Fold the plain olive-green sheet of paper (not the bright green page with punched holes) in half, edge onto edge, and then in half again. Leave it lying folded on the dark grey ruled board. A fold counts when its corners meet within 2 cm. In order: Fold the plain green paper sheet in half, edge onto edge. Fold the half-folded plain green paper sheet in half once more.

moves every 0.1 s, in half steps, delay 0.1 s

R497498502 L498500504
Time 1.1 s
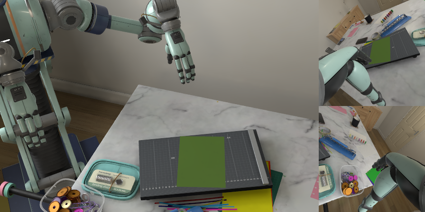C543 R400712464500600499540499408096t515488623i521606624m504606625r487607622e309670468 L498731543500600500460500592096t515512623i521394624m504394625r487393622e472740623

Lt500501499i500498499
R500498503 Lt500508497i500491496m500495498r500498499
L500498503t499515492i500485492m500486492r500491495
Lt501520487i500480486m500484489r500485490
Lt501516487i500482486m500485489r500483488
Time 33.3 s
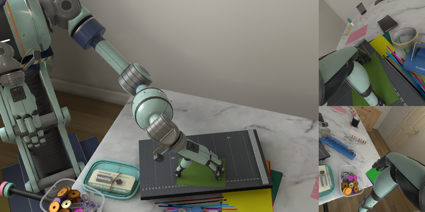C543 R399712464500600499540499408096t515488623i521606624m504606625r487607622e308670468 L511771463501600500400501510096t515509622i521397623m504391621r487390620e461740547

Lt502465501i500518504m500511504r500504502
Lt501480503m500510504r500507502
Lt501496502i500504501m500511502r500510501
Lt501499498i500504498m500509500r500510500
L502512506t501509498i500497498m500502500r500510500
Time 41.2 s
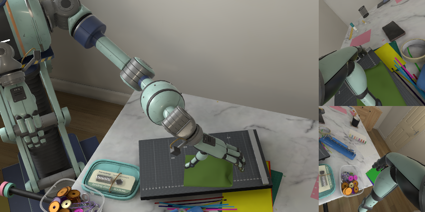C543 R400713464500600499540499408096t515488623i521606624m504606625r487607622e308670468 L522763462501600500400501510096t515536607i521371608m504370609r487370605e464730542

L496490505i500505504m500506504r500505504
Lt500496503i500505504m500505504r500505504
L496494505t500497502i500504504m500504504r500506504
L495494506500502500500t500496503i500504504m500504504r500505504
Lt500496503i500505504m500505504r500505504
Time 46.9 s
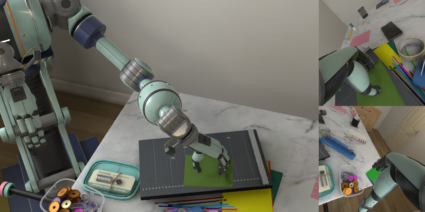C543 R400713464500600499540499408096t515488623i521606624m504606625r487607622e308670468 L519763461501600500401501511048t515485625i521421625m504421626r488422622e463731543

L495502506t500496500i500505500m500504500r500504500
Li500502500m500501500r500505500
L498500504t500492498i500504499m500503499
L495500504t500498500i500503500m500503500
L495500504t500496500i500504500m500505500r500503500
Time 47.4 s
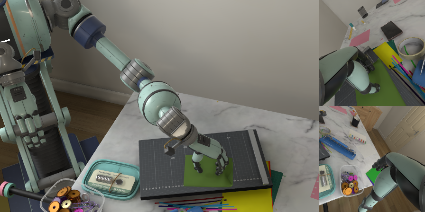C543 R400713464500600499540499408096t515488623i521606624m504606625r487607622e308670468 L519763462501600500401501511035t515478624i521428625m504427625r488429622e463732543

L495502504i500504500m500504500r500504500
L496502505t500496500i500504500m500505500
Lt500498500i500501500m500501500r500504500
L496500505t500494499i500503500m500502500r500504500
L496502505t500499500m500502500r500502500
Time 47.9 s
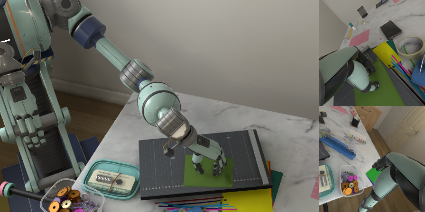C543 R400713464500600499540499408096t515488623i521606624m504606625r487607622e308670468 L518764461501600500401501511024t515473624i521434625m504434625r488434622e463732543

L495502504t500497500i500504500m500505500r500503500
L495502504t500498501i500504500m500505500
L495502506t500497500
L496502505t500499500i500501500m500501500r500503500
L496506505t500494498i500504499m500502499r500506500
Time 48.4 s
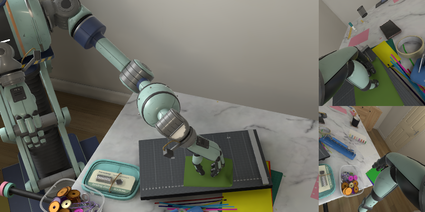C543 R400713464500600499540499408096t515488623i521606624m504606625r487607622e308670468 L518765461501600500401501511015t516469624i521439625m504439625r488439622e463733543

L496508505t499500500i500499500m499500500r499500500
L496506505t500496499i500502499m500501499r500502500
Lt501492498i500504499m500502499r500502500
Lt501488496i500507498m500503499
hold
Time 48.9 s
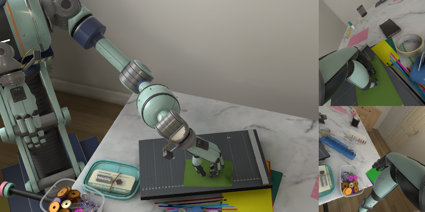C543 R400713464500600499540499408096t515488623i521606624m504606625r487607622e308670468 L518767461501600500401501511007t516463623i521442624m504441624r488443622e462734544

Lt499508503i500495502m500498502r500495500
hold
Lm500498501r500496500
L498502504m500499500
L499508506
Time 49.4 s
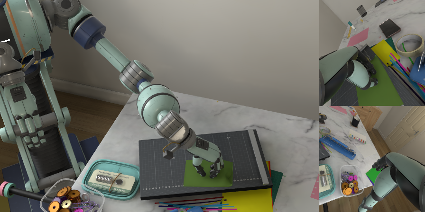C543 R400713464500600499540499408096t515488623i521606624m504606625r487607622e308670468 L517767461501600500401501511011t515466624i521440626m504440626r488439622e462734544

L498514504
L498514504
L496510505
hold
hold
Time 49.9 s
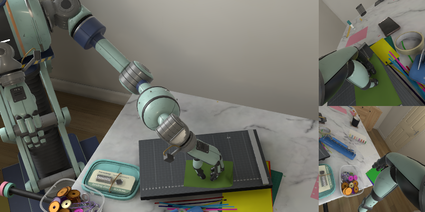C543 R400713464500600499540499408096t515488623i521606624m504606625r487607622e308670468 L518770461501600500401501511012t515467625i521439626m504440625r488439622e462735544

hold
L497502510500506500500
L494502516500512500500i501501500
L493502525498520501500
L491502531498526501500
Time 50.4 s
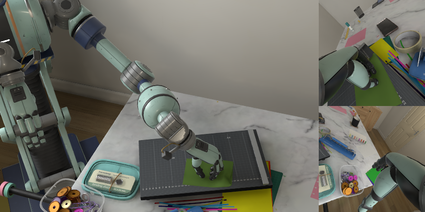C543 R400713464500600499540499408096t515488623i521606624m504606625r487607622e308670468 L517770463502600500401502517012t515467625i521439626m504440625r488439622e463736546

L488502535501530502500
L488502535501534502500i499501499
L488502538500536500500e520508545
L489500540500536500500
L489500540501536502500t499501500
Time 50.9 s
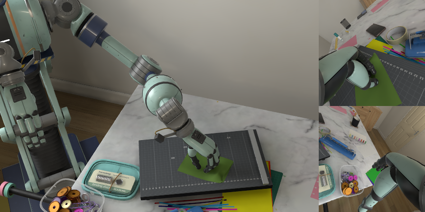C543 R400712464500600499540499408096t515488623i521606624m504606625r487607622e308670468 L514770471502600499411502546011t516466624i521441625m504439625r488439622e469742562

L488502538500536503500i500499501
L488500538498536501500
L488500538500536500500t499501500
L490500537501534502500
L490500537500534503500
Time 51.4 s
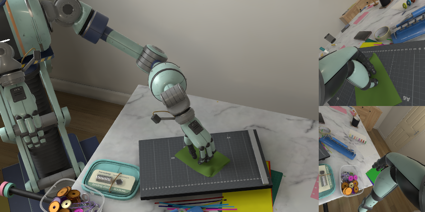C543 R400713464500600499540499408096t515488623i521606624m504606625r487607622e308670468 L511770481502600499432502573012t515467624i521440626m504439625r488439622e474743578

L488500538498536501500
L488500538500536500500
L488500538500534500500i500500499
L490500537501534502500
L490500537501536502500
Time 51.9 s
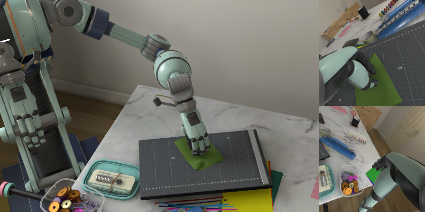C543 R400713464500600499540499408096t515488623i521606624m504606625r487607622e308670468 L507770490501600499460502591012t515467624i521440625m504439625r488439622e477740592

L490500537498534501500
L488500535498532501500i500500501
L491500531500528500500
L493500525500522500500
L494500519501516502500
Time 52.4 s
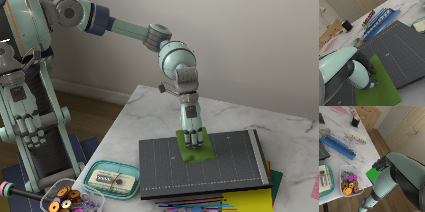C543 R400713464500600499540499408096t515488623i521606624m504606625r487607622e308670468 L505770498501600498489502599012t515467624i521440626m504439625r488439622e480736602

L497500512501508502500
hold
hold
L499500516i501500499
L499500526
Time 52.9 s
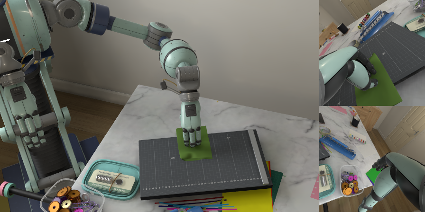C543 R400713464500600499540499408096t515488623i521606624m504606625r487607622e308670468 L504770500500600499494501600012t515467624i521440626m504439625r488439622e480735603

L498500531
L498500536
L499502533i499500501
L499502530
L499502523497500500500
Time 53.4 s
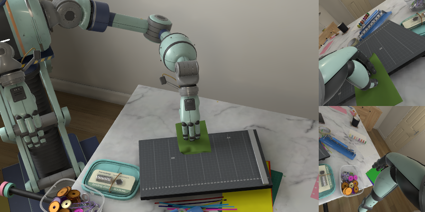C543 R400713464500600499540499408096t515488623i521606624m504606625r487607622e308670468 L504771507500600499494501600012t515467624i521440625m504439625r488439622e480732611

L500502517494500499500
L501504514487500499500
L499506513480500500500
L498506514473498500500
L498508514467498499500i500500499
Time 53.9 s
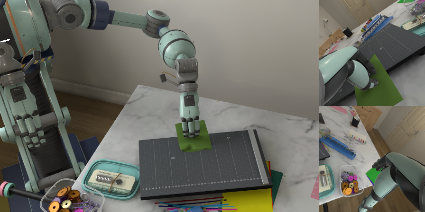C543 R400713464500600499540499408096t515488623i521606624m504606625r487607622e308670468 L504771509501599486495514599012t515467624i521440626m504439625r488439622e479731618

L498508514467500499500t501500500
L498508511467500499500e469548512
L500508510467500499500
L500510510467500499500
L499510508466498497500
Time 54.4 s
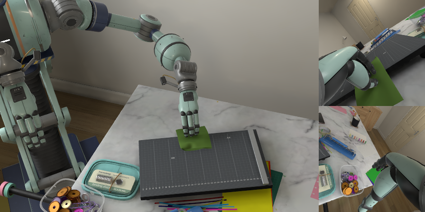C543 R400713464500600499540499408096t515488623i521606624m504606625r487607622e308670468 L504772510502590457495543590012t515466624i521440625m504440625r488439622e469741628

L497510507469498498500i500500501
L499508506480500500500
Lt500501501m500501500
hold
Lt500502501
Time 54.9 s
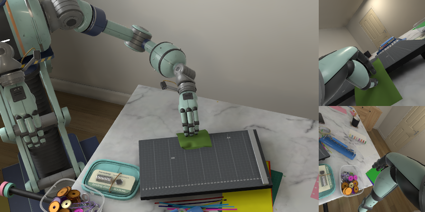C543 R400713464500600499540499408096t515488623i521606624m504606625r487607622e308670468 L504773510504581441496559581011t515466624i521440626m504439626r488439622e458754629

L498504501498500501500m500502499
L497506500490500500500
L499508498483500500500i501500499
L499508498478500501500t500502500
L497510500479500498500m500502500
L499508498487500499500t500502500i500499500
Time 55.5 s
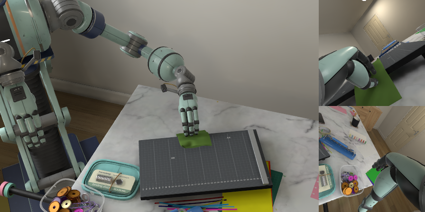C543 R400712464500600499540499408096t515488623i521606624m504606625r487607622e308670468 L504773510504574432496568573011t515466625i521440625m504440625r488439622e452761626

L498504497498500501500
L499500496514500502500
L499498496528500502500
L499496496536500502500e585416508
L499494496537502503500i500500501m500500501
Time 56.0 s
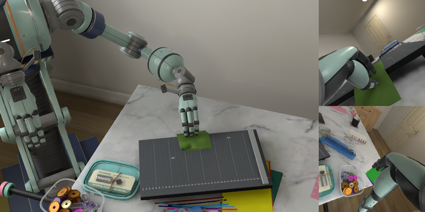C543 R400712464500600499540499408096t515488623i521606624m504606625r487607622e308670468 L504773510504577436496564577012t514467624i521439625m504441625r488439622e455758627

L496494495537502503500m500499501
L496496495538500502500t501500500
L498496497538500502500
L498496497537500503500t501499500m499497502
L499496498537500503500t500498500
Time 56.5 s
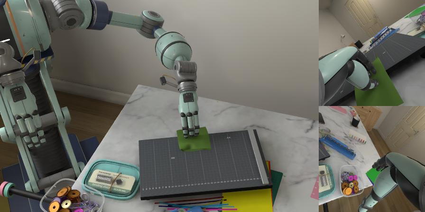C543 R400713464500600499540499408096t515488623i521606624m504606625r487607622e308670468 L504772509502594466495534594013t515469625i521439626m504442624r488439622e473735627

L499496498538500502500m500496502
L499498496538500502500
L501498492538500502500m500496501
L499500486537500503500
L499500478536500502500i499500500m500497501
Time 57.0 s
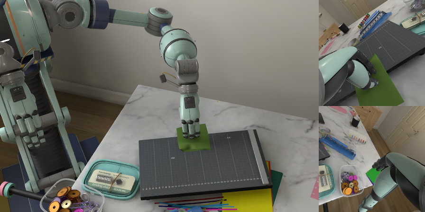C543 R399712464500600499540499408096t515488623i521606624m504606625r487607622e308670468 L504770508500600501494499600012t515467625i521440626m504440626r488439622e482727613

L500500476533500501500m500497501
L497498475528500502500i499497500
L497498485517502500500
Li500496501
hold
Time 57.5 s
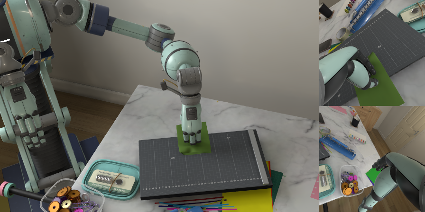C543 R400713464500600499540499408096t515488623i521606624m504606625r487607622e308670468 L504770504498596527494473596011t515467625i520441625m504440625r488439622e482730593

hold
L499502491493500500500i501498501
L498502480484500499500
L499502468483500500500
L500502463484500499500m500499501
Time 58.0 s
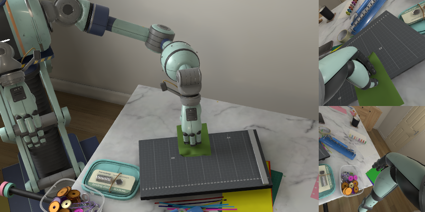C543 R400713464500600499540499408096t515488623i521606624m504606625r487607622e308670468 L504770501499597522494478597012t515467625i521440625m504439625r488439622e482731593

L500502456487500499500
L501502453490500500500
L499502451492500499500i500497501
L501502453494500499500
L500502458m500499500
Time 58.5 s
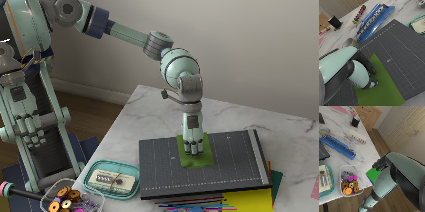C543 R400713464500600499540499408096t515488623i521606624m504606625r487607622e308670468 L505770489500599512494488599012t515467625i521440625m504439626r488439622e480734585

L498502467497500500500
L498502477
L498498484i501496500
L500488493494500499500
L499474498487500499500t500501499i500495500m500499500r500499500
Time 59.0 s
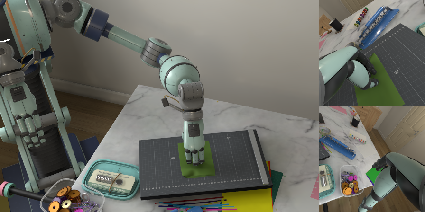C543 R400713464500600499540499408096t515488623i521606624m504606625r487607622e308670468 L505770480499599510494490599012t515467625i521440625m504439625r488439622e478735577

L498460504484500499500t500504500i500496500m500496500r500496500
L497458507484500499500t500502500i499500500m500499500r500498500
L499470506t500504500i500499500m500497500r500496500
L500488503496500501500t500502500m500499500r500498500
Lt500505500i500496500m500495500r500495500
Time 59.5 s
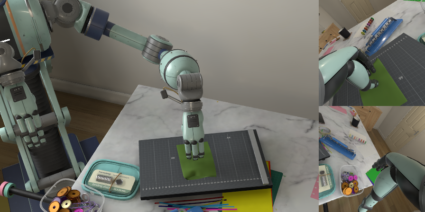C543 R400712464500600499540499408096t515488623i521606624m504606625r487607622e308670468 L505762480500600499494501600019t515470624i521436625m504436626r488436622e480734581

L500496503t500502500i500499500m500499500r500499500
Lt500504500i500497500m500496500r500496500
L498494504t500501500i500499500m500499500r500499500
Lt500504500i500496500m500496500r500496500
L500496503t500501500i500499500m500499500r500499500
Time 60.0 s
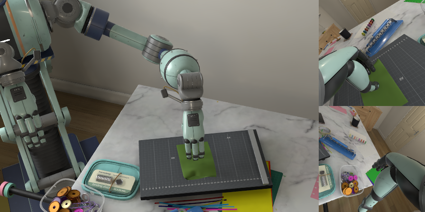C543 R400713464500600499540499408096t515488623i521606624m504606625r487607622e308670468 L505761480500600499494501600028t515474624i521432625m504432626r488431622e480734581

L500496503t500504500i500496500m500496500r500496500
L498496504t500501500i500499500m500499500r500499500
L498494504t500505500i500496500m500496500r500496500
Lt500502500i500499500m500499500r500499500
L500496503t500504500i500496500m500496500r500496500
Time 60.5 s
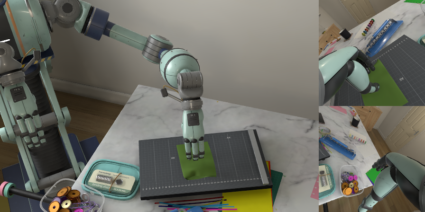C543 R400713464500600499540499408096t515488623i521606624m504606625r487607622e308670468 L505760480500600499494501600035t515478624i521428625m504428626r488427622e480734581

L500496503t500501500i500499500m500499500r500499500
Lt500504500i500496500m500496500r500496500
L498496504t500501500i500499500m500499500r500499500
L498496504t500504500i500496500m500496500r500496500
Lt500507500i500494500m500494500r500494500
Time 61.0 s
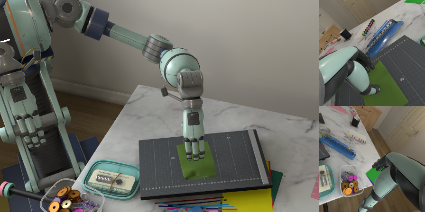C543 R400713464500600499540499408096t515488623i521606624m504606625r487607622e308670468 L505760480500600499494501600044t515482624i521424625m504424626r488423622e480733581

Lt500510500i500491500m500491500r500491500
L500498503t501511500i500490500m500490500r500490500
Lt501511500i500489500m500489500r500489500
Lt500511500i500489500m500489500r500489500
Lt500511500i500489500m500489500r500489500
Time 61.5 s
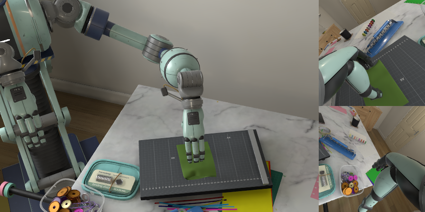C543 R400713464500600499540499408096t515488623i521606624m504606625r487607622e308670468 L506760480500600499494501600070t515495624i521411626m504411626r487410622e480733581

Lt500510499m500490499r500490500
Li500494499
Lt500503500
Lm500499500
hold
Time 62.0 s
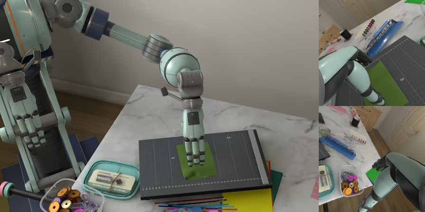C543 R400713464500600499540499408096t515488623i521606624m504606625r487607622e308670468 L506760480500600499494501600096t515509624i521398625m504397625r487397622e480733581

hold
hold
Lt500504499i500497499m500496500r500496499
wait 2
Lt500502499i500498499m500498499r500498499
Lt500504498i500495498m500495498r500495498
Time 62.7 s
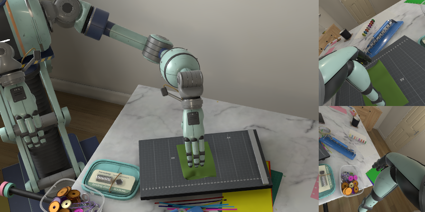C543 R400713464500600499540499408096t515488623i521606624m504606625r487607622e308670468 L506760480500600499494501600096t515513623i522394624m504393625r487393621e480733581

Lt500504498
L498500504
hold
hold
L500498503
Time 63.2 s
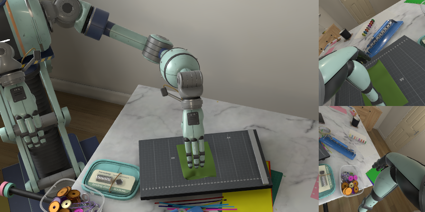C543 R400713464500600499540499408096t515488623i521606624m504606625r487607622e308670468 L505760480500600499494501600096t515517621i522390622m504389623r487388619e480734581

hold
hold
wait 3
L499498506
hold
hold
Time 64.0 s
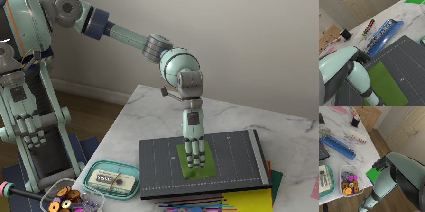C543 R400713464500600499540499408096t515488623i521606624m504606625r487607622e308670468 L505760480500600499494501600096t515517621i522390622m504389623r487388619e480733581

hold
L495510504500490500500t500499500m500501500r500501500
L492524503500480500500
L492534503
L497536502500494500500
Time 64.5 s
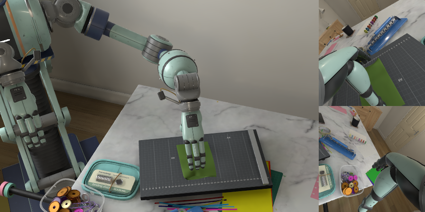C543 R400713464500600499540499408096t515488623i521606624m504606625r487607622e308670468 L505763480500600499486501599096t515516621i522390622m504389623r487389619e479735582

L498534504500498500500
L498526504
L498520504
L500514503
L500510503i499501500
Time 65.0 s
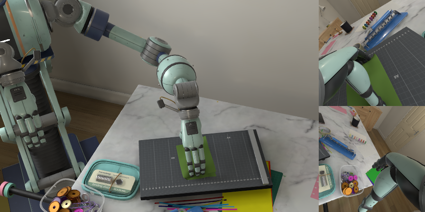C543 R400713464500600499540499408096t515488623i521606624m504606625r487607622e308670468 L505771480500600499485501599096t515516621i522389622m504389623r487389619e478738583

L500504503t500499501i499503502m500502501r500501501
L498504504t500497501i500504501m500501500r500504502
Lt500489503i500508503m500503501r500506502
L498502504t500480504i500512503m500506501r500506501
Lt501479505i500512504m500507502
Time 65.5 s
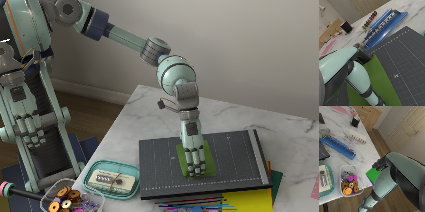C543 R400713464500600499540499408096t515488623i521606624m504606625r487607622e308670468 L505771480500600498485502599096t515514622i521393623m504391623r487393621e478738583

L498502504t501483503
Lt501483504i500511503m500506502r500503500
L500504503r500505500
L500504503t501488501i500511501m500508500r500507500
Lt501495500i500506500m500504500r500508500
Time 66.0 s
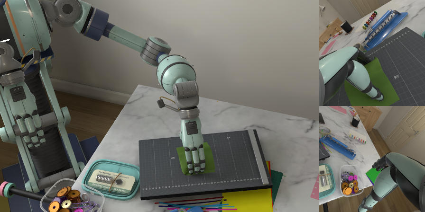C543 R399712464500600499540499408096t515488623i521606624m504606625r487607622e308670468 L505770480500600499485501599081t515498626i521404627m504401626r487400621e478738583

Lt501500500i500502500
Lt500501500r500505501
Lt500502499i500500499
Lt500503499i500500499m500499500
Lt500504499i500499499
Lt500502500m500500499r500502500
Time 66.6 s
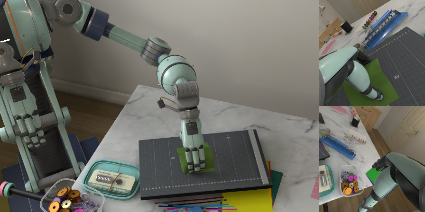C543 R400713464500600499540499408096t515488623i521606624m504606625r487607622e308670468 L505770480500600499485501599079t515499625i521407626m504404626r487407622e478738583

hold
hold
hold
L498498504500500500500t501498500i500501500
L499492506t501493501i500504501m500502501
L499490506500500500500t501492501
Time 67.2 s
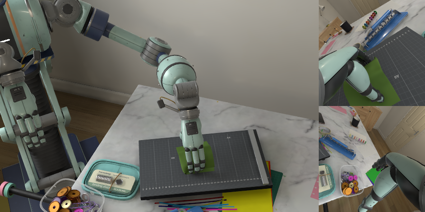C543 R400713464500600499540499408096t515488623i521606624m504606625r487607622e308670468 L505770480500600500485501599082t515502625i521406625m504404625r487408622e478738583

L498490504i500504500r500502500
L498490504500500500500t500495500m500501500
L499492506t500496500i500502500
L499494506t500496500m500502500r500502500
L499496506t500496500i500503500m500502500r500503500
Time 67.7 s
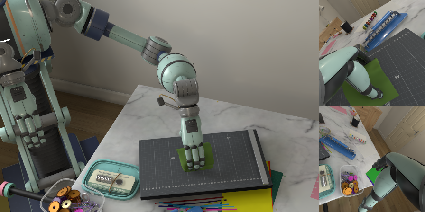C543 R400713464500600499540499408096t515488623i521606624m504606625r487607622e308670468 L505768480500600500485500599072t516495626i521410626m504406626r487409622e479737583

L499496506
L498496504m500502500
L498496504t500496499i500502500m500503499r500503500
Li500503500
Lt500496499i500504500m500503500r500504500
